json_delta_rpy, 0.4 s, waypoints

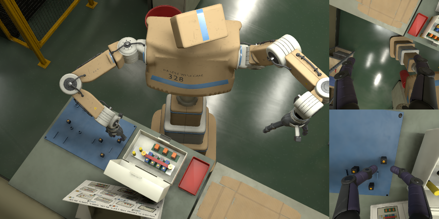R 284 -356 71, 0 0 -100, 35 94 0, 28, tips 0 -23 145, 0 22 146. L 378 373 517, 0 0 -100, 0 -100 0, 126, tips 0 75 146, 0 -74 147. Base. Camera 882 -37 1718, -43 -5 -90, -8 100 -1

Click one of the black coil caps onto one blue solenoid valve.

{"right": {"position": {"x": -0.6, "y": -0.3, "z": -26.4}, "thumb": {"thumb_x": 0.0, "thumb_y": -0.1, "thumb_z": 0.0}, "index": {"index_x": 0.0, "index_y": -0.7, "index_z": -0.1}}, "left": {"position": {"x": 0.2, "y": 0.1, "z": -0.1}, "rotation": {"roll": 0.0, "pitch": 0.1, "yaw": 0.0}}}
